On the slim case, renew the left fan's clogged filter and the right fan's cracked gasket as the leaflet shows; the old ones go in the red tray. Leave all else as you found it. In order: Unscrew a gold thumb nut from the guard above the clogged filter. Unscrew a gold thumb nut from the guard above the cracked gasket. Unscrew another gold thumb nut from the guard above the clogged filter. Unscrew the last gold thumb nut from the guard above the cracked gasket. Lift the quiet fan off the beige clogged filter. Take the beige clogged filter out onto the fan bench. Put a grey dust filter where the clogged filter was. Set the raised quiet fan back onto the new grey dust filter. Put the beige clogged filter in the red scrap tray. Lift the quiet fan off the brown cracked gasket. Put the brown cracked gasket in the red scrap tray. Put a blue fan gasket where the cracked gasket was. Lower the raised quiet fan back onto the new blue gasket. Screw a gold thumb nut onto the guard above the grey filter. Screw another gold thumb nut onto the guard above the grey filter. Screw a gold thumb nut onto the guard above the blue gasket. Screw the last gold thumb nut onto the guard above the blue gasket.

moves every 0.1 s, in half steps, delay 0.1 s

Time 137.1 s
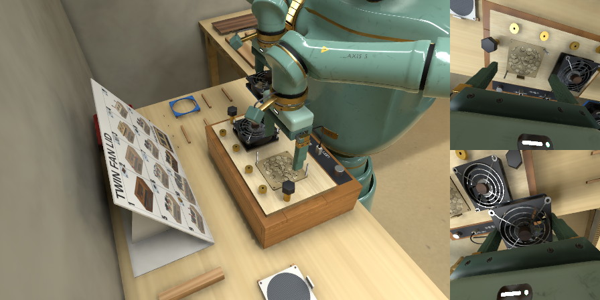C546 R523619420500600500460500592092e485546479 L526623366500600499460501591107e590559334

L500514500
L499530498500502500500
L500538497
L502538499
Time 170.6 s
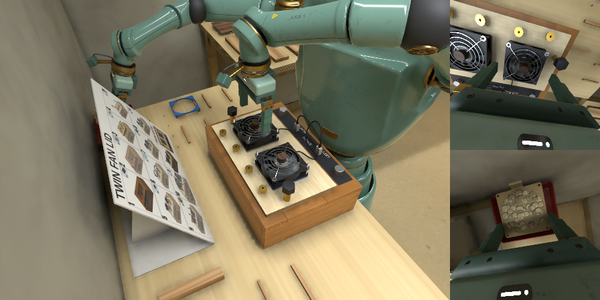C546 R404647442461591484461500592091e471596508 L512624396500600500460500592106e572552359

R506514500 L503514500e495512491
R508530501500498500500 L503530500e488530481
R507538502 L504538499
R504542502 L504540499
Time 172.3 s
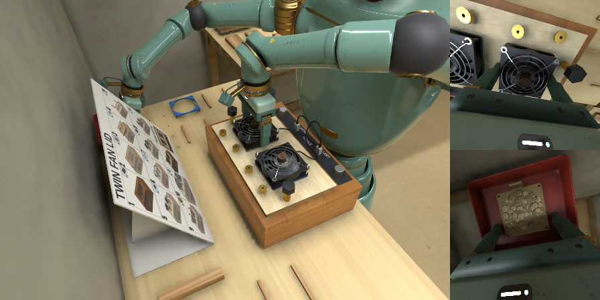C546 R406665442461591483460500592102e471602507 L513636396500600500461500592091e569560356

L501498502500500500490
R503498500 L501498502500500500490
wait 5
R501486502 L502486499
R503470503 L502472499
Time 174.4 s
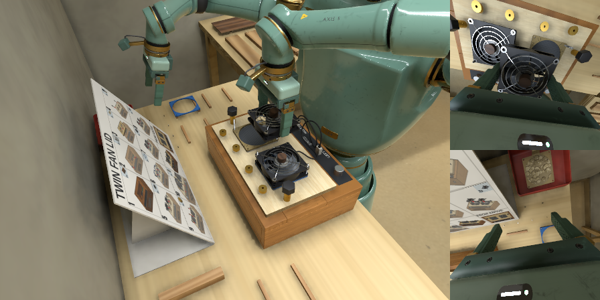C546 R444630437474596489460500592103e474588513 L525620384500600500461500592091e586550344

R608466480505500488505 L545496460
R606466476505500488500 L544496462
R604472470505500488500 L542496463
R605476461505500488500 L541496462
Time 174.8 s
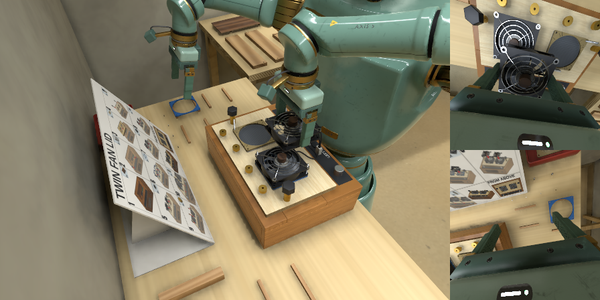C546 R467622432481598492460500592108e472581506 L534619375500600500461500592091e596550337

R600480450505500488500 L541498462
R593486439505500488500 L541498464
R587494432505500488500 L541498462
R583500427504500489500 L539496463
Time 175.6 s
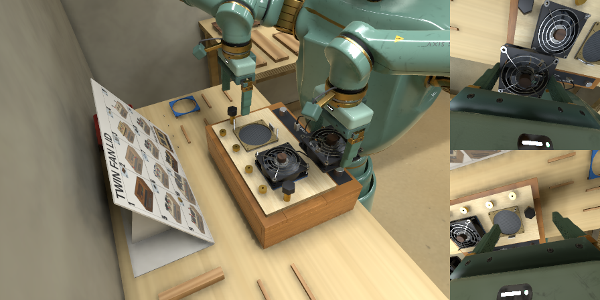C546 R505620404496600500460499592108e474567466 L551619360500600500461500592091e616554328

R548512458 L512498492
R527522479499500496500
R512518492
L498498501
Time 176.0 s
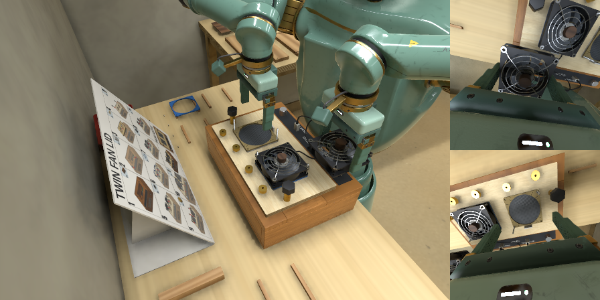C546 R513623396500600501460499592108e476567458 L553619358500600500461500592091e618554328

hold
hold
hold
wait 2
R498514501
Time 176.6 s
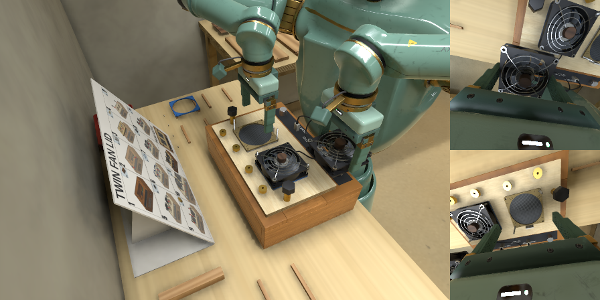C546 R514623396500600500460500592108e476568458 L553619358500600500461500592091e618554328

R496530501
R498536501
R500536500
R500536500
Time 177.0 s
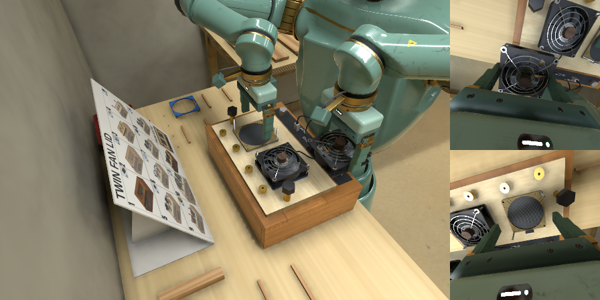C546 R513631396500600500460500592108e475572457 L553619358500600500461500592091e618554328

R501536502e493528495
R501532502e493530495
R500526500
R501514502
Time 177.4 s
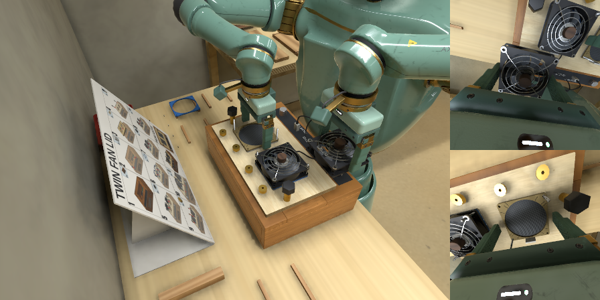C546 R513638395500600500460500592108e474578456 L553619358500600500461500592091e618554328

hold
hold
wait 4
R498498501
R497498503
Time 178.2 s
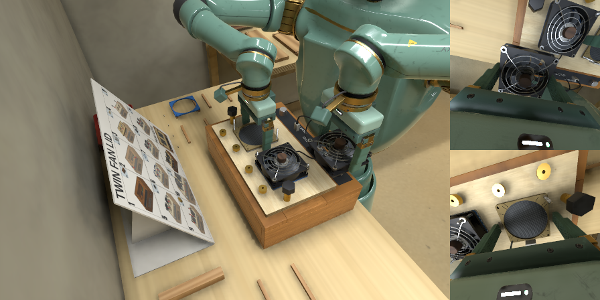C546 R513639396500600500460500592108e473578456 L553619358500600500461500592091e618554328

hold
hold
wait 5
R501498502500500500460
R501498502500500500460
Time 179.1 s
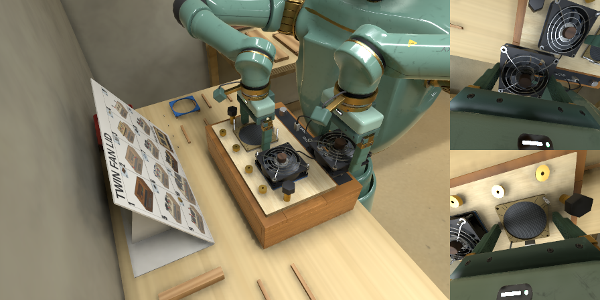C546 R513639396500600500460500592108e473578457 L553619358500600500461500592091e618554328

R500500500500500500460
R500500500500500500490
R501498502500500500490
R500494503500500500490
R498486501
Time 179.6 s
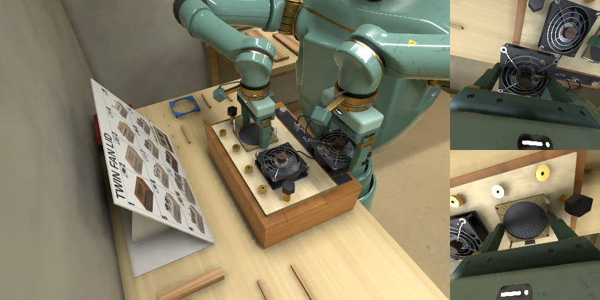C546 R513638396500600500460500592091e473578457 L553619358500600500461500592091e618554328

R498478501
R501470502
R500462500
R500462500
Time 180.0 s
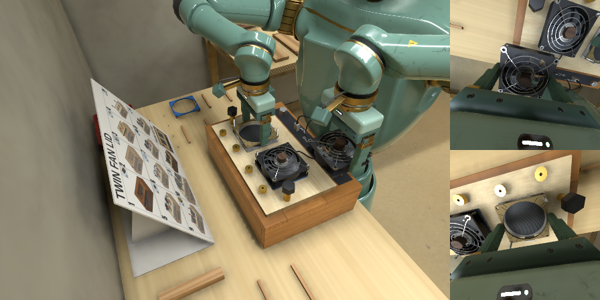C546 R513633396500600500460500592091e474574457 L553619358500600500461500592091e618554328

R501468502
R501480502
R501490502
hold
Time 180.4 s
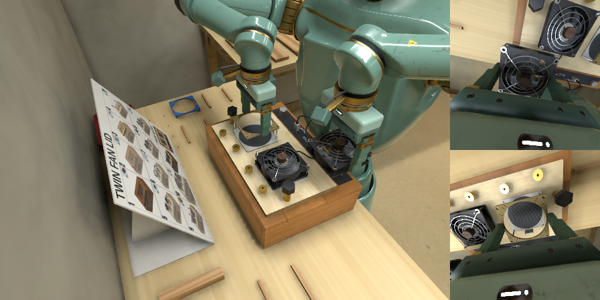C546 R513628396500600500460500592091e475571458 L553619358500600500461500592091e618554328

hold
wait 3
R501502502
hold
hold
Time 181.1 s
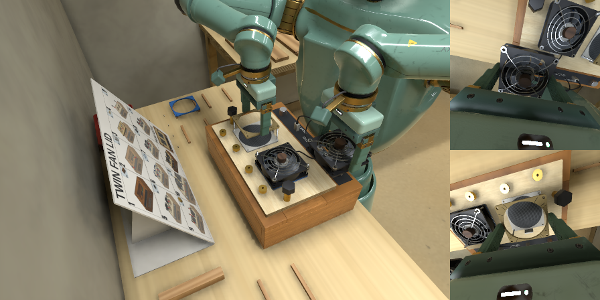C546 R513628396500600500460500592091e475571458 L553619358500600500461500592091e618554328

R500498500
hold
R501494502
R498476504
R491458511
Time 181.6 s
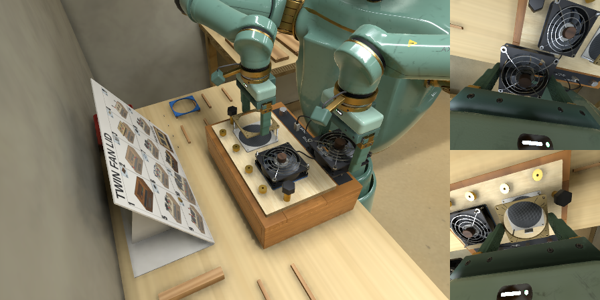C546 R512626396500600500460500592091e475569459 L553619358500600500461500592091e618554328

R465466536498500501500
R439484564500500503500
R427496583e477520598
R423500589501500502500e480530605
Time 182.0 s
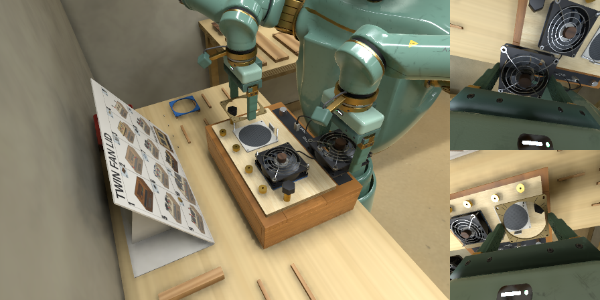C546 R501621408500600499460501592091e472569475 L553619358500600500461500592091e618554328

R421502586500500503500
R417502584
R413500579
R410500576503500503500
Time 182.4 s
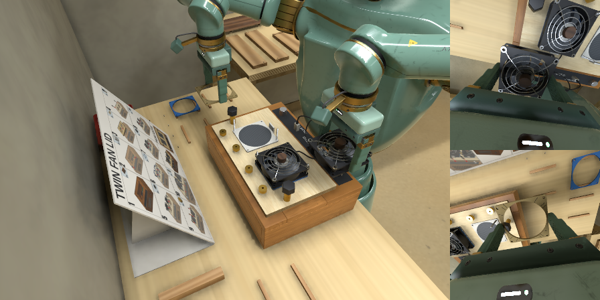C546 R483621426499600498460501592091e471576498 L553619358500600500461500592091e618554328

R402504567501500504500
R397512556
R391518540
R385522527500500503500
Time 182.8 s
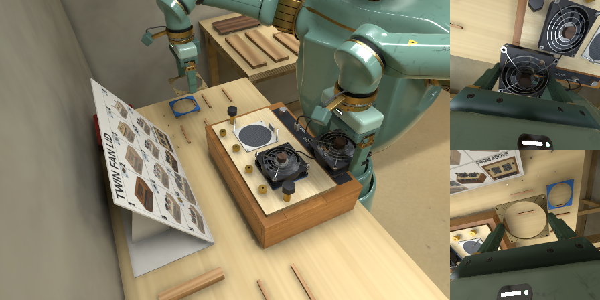C546 R460624438498600498460501592091e473583509 L553619358500600500461500592091e618554328

R384530517
R384534511500500506500
R381532506
R381528504
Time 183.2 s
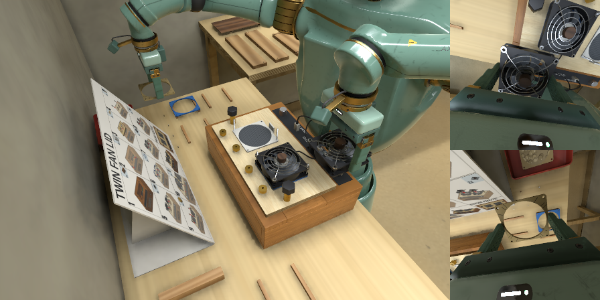C546 R435630441497600498460500592091e471587504 L553619358500600500461500592091e618554328

R384532501500500506500
R388538500
R400548498
R417556496500500506500
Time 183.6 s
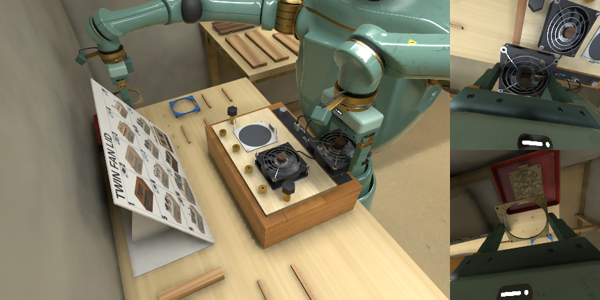C546 R411639441497600498460501592091e468591489 L553619358500600500461500592091e618554328

R441550496
R466536498
R485518498
R496506498500500503500
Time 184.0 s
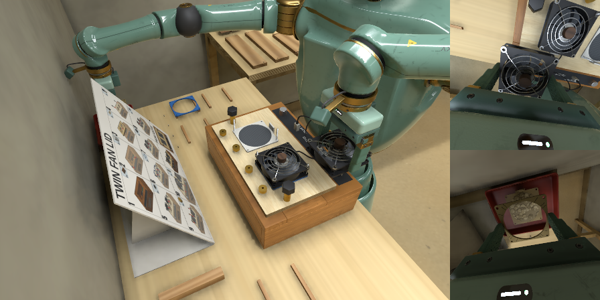C546 R402647440494600498460500592091e467595479 L553619358500600500461500592091e618554328

hold
hold
hold
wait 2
R503518503
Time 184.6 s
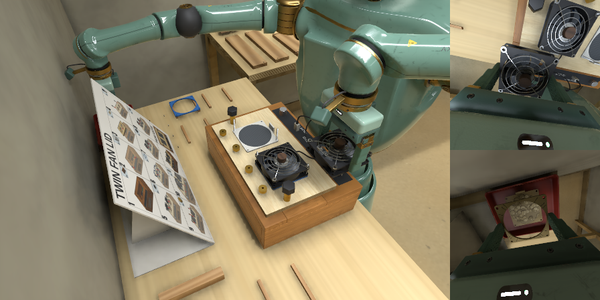C546 R402647440494600498460500592091e467595479 L553619358500600500461500592091e618554328

R502538506
R503550503
R503552497
R502550499
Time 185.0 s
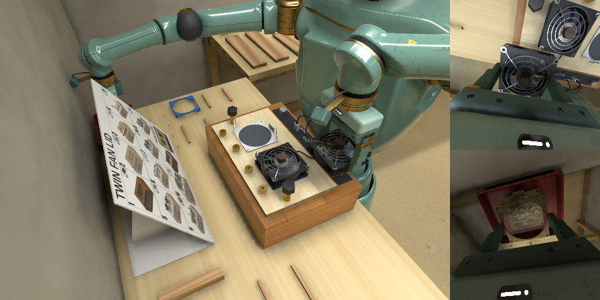C546 R402657440494600498460500592091e467600480 L553619358500600500461500592091e618554328

R501542502
R501530502
R501518502
hold
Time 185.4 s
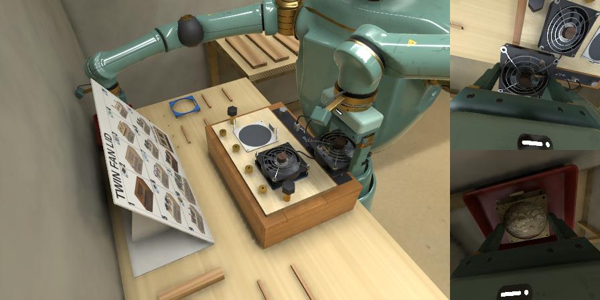C546 R402665440494600498460500592091e468603479 L553619358500600500461500592091e618554328

R501500502500502500514
R501500502500502500511
hold
hold
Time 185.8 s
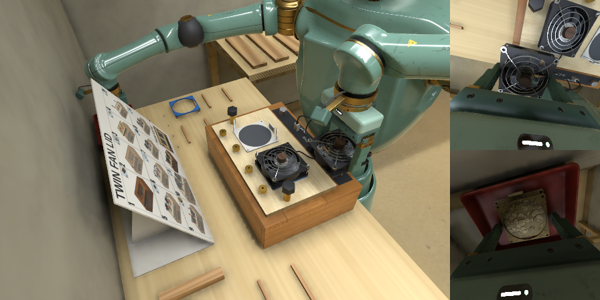C546 R402665441494600498461500592102e468603480 L553619358500600500461500592091e618554328

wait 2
R501486502
R498470501
R498454501
R507448502500498500504
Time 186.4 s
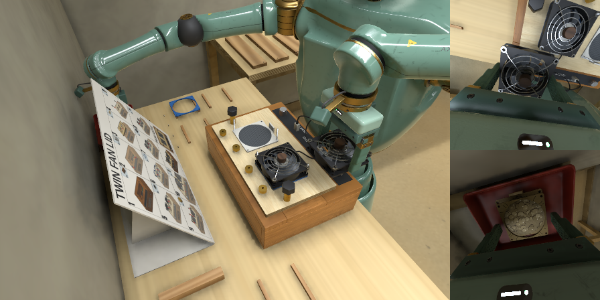C546 R402661441494600498461500592102e467601480 L553619358500600500461500592091e618554328

R536464519
R567486537500500497500e507486605
R586496550
R595494550500500494500
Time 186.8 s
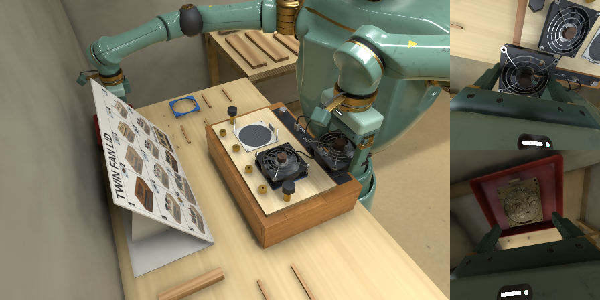C546 R412655446494600498461499592106e469598500 L553619358500600500461500592091e618554328

R596494549502500493500
R599496549
R599498549502500493500
R598498547
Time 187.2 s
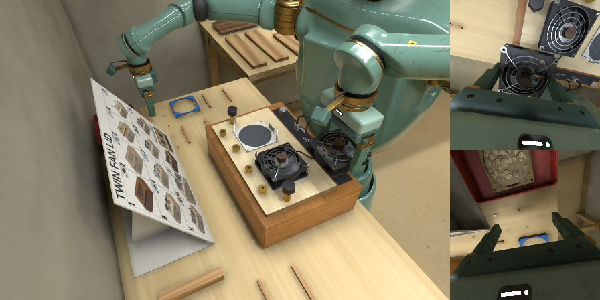C546 R433653456496600499461499592106e477597519 L553619358500600500461500592091e618554328

R591498543502500493500
R582498539
R560506529
R536516519502500496500
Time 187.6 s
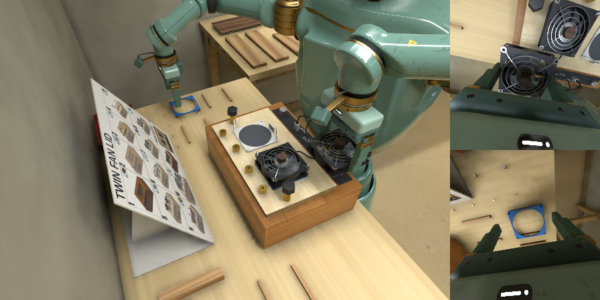C546 R451653465498600500461500592106e485596531 L553619358500600500461500592091e618554328

R515514508
R504506502
hold
hold
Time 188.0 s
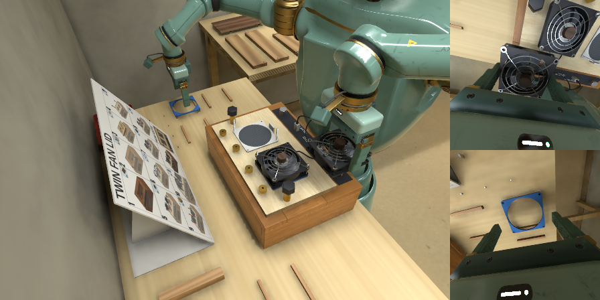C546 R454655467500600500461500592106e485596532 L553619358500600500461500592091e618554328

hold
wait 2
R501510502
R503524503
R503532503
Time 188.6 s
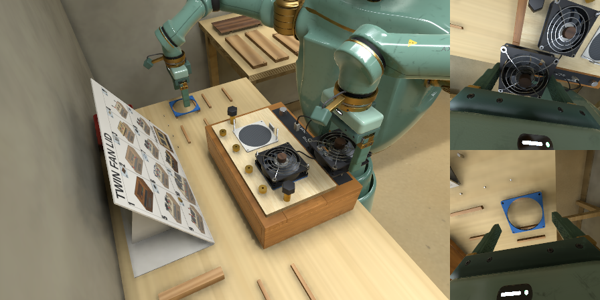C546 R454657467500600500461500592106e485597532 L553619358500600500461500592091e618554328

R503534503
R503532500
R502526499
R502514499
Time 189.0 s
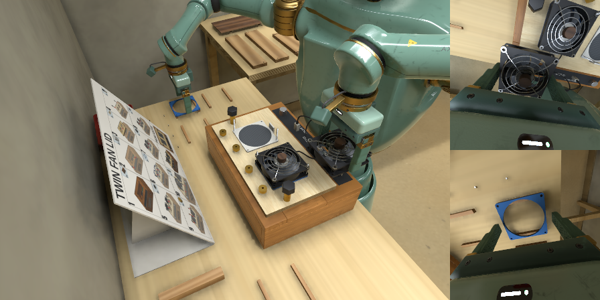C546 R454664467500600500460500592106e485598532 L553619358500600500461500592091e618554328

hold
R501498502
R501498502500500500460
R500498500500500500460
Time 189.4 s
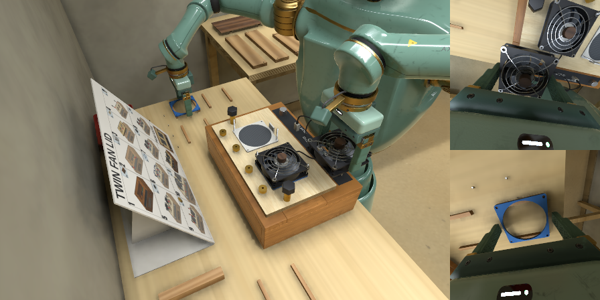C546 R454666467500600500461500592105e485598532 L553619358500600500461500592091e618554328

R500500500500500500460
R500500500500500500490
R501498502500500500490
R501498502500500500490
hold
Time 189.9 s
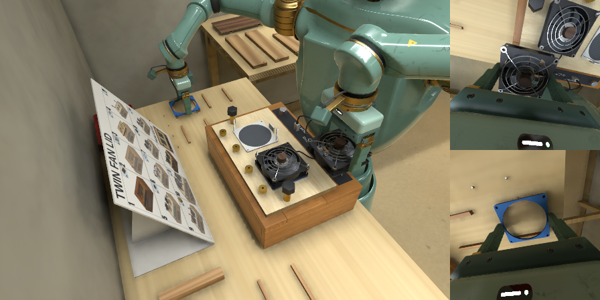C546 R454666467500600500461500592091e485598532 L553619358500600500461500592091e618554328

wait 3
R500488500
R500478500
R500470500
R503464497
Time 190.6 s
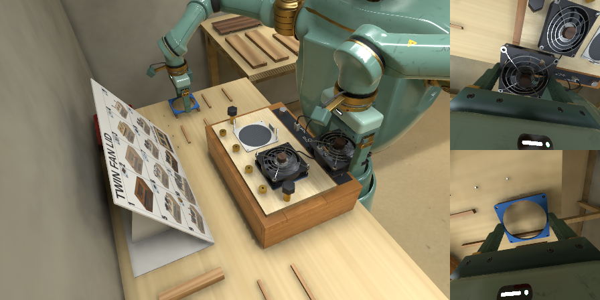C546 R454661467500600500461500592091e485597532 L553619358500600500461500592091e618554328

R520448480
R538432461
R546420452
R548408445
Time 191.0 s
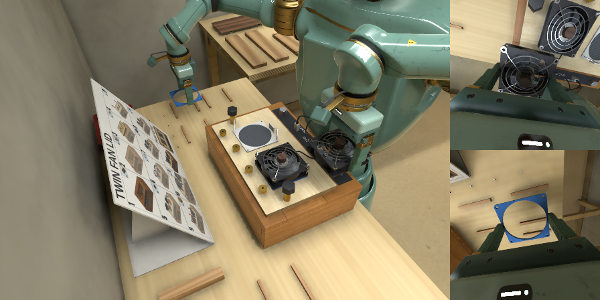C546 R461647460499600500461500592091e483596529 L553619358500600500461500592091e618554328

R548406442e466474452
R551408440e465464445
R555412436
R557424431
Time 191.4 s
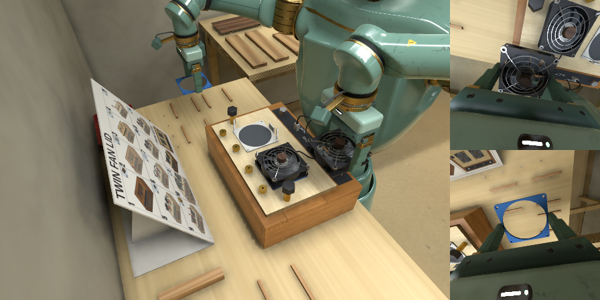C546 R472627447500600500461500592091e476589518 L553619358500600500461500592091e617554328

R563450421
R569478412
R574496408
R574506411
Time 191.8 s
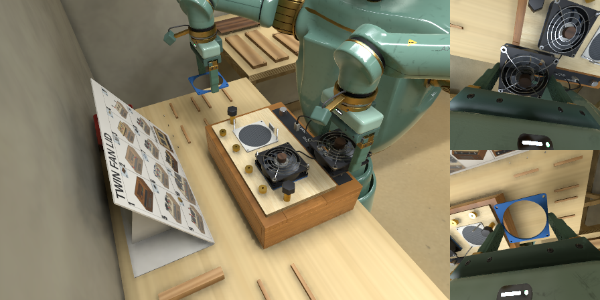C546 R486621429500600501461499592091e470580497 L553619358500600500461500592091e617554328

R575508410
R575508407
R574508403e509488380
R569506405e516494388
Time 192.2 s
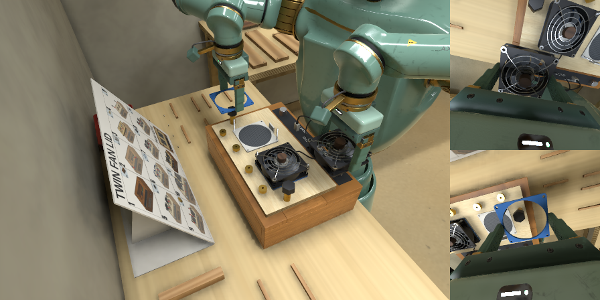C546 R502623409500600501461498592091e470576472 L553619358500600500461500592091e617554328

R560506420e519500406
R548508442e519502430
R530520468
R515530490
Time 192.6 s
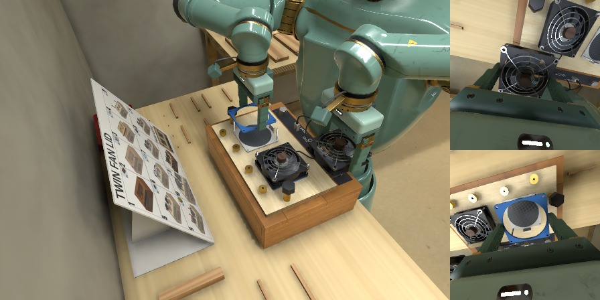C546 R512625395500600501461499592091e474576456 L553619358500600500461500592091e617554328

R504520499
hold
hold
R501500502
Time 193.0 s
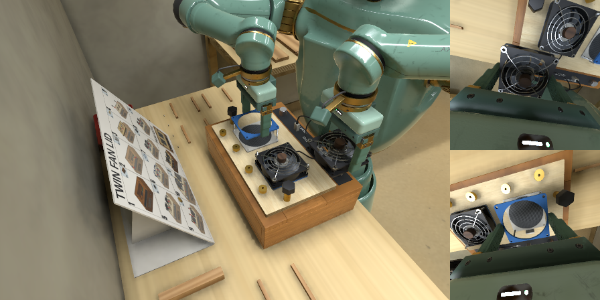C546 R513628395500600500461500592091e474578456 L553619358500600500461500592091e618554328

hold
hold
hold
R501500504
R502502509
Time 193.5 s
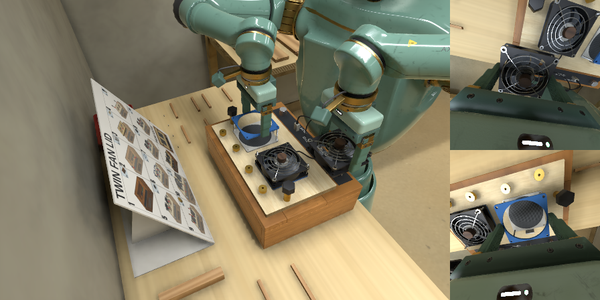C546 R513628395500600500461500592091e474578456 L553619358500600500461500592091e618554328

R502508506500498500500
R503514503
R504512502
hold
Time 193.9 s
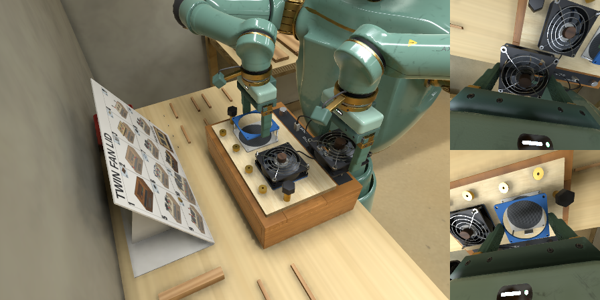C546 R513630396500600500460500592091e473579457 L553619358500600500461500592091e618554328

hold
hold
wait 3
R501514502
R501528502
